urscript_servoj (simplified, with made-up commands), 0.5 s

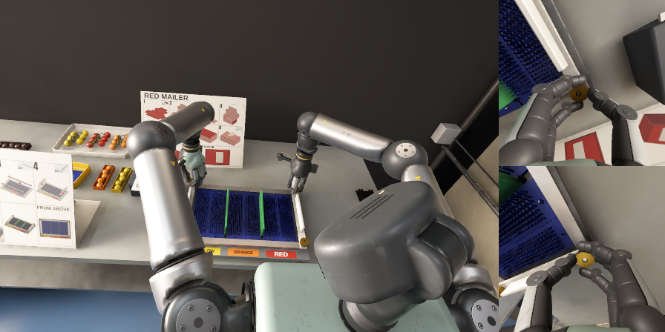R joints 107 4 -117 60 -78 31 168, 624 -61 44, -8 0 -100, 91 -41 -7, 22, tips 0 -16 144, 23 2 141, 0 24 147, -23 1 141. L joints 115 26 -139 65 -70 38 2, 635 334 42, -9 1 -100, 53 85 -4, 22, tips 0 16 144, 23 -3 142, 0 -24 148, -23 -3 142. Torso joints 671. Base. Camera -83 214 806, 73 -9 -68, -2 -99 11
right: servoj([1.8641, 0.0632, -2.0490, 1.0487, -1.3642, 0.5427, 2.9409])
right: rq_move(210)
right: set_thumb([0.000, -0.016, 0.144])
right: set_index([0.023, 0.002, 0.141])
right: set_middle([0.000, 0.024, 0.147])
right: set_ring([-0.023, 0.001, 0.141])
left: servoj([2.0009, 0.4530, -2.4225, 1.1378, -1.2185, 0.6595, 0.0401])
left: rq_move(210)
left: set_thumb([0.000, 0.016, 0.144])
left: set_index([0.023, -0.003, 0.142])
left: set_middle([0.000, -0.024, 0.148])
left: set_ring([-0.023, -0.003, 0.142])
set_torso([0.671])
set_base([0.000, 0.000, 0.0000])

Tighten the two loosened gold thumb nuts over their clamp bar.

right: servoj([1.9053, 0.0413, -2.1360, 1.0507, -1.3039, 0.6249, 2.6896])
right: rq_move(198)
right: set_thumb([0.000, -0.020, 0.144])
right: set_index([0.023, 0.007, 0.142])
right: set_middle([0.000, 0.028, 0.147])
right: set_ring([-0.023, 0.006, 0.141])
left: servoj([1.9842, 0.4708, -2.3441, 1.1292, -1.2915, 0.6188, 0.3287])
left: rq_move(198)
left: set_thumb([0.000, 0.020, 0.144])
left: set_index([0.023, -0.007, 0.142])
left: set_middle([0.000, -0.028, 0.148])
left: set_ring([-0.023, -0.007, 0.143])
set_base([0.000, 0.000, -0.0003])
